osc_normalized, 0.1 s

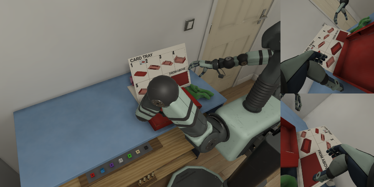R 496 -149 167, 37 35 -86, 63 59 51, 73, tips 12 -4 104, 18 82 105, 3 82 105, -11 83 102. L 404 233 158, 27 -20 -94, -75 57 -33, 81, tips 13 10 103, 18 -89 104, 3 -89 105, -11 -89 102. Base. Camera -156 608 911, 62 -34 -71, -48 -88 0

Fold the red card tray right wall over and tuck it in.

[-0.048, 0.029, -0.035, 0.010, 0.000, 0.108, -0.67, -0.006, -0.034, -0.006, 0.000, 0.015, -0.006, 0.000, 0.000, 0.000, 0.000, 0.023, 0.000, 0.020, -0.056, -0.035, 0.023, 0.025, -0.106, -0.77, 0.006, -0.040, 0.007, 0.000, 0.022, 0.014, 0.000, 0.017, 0.006, 0.000, 0.000, 0.000, 0.000, 0.000, 0.000]
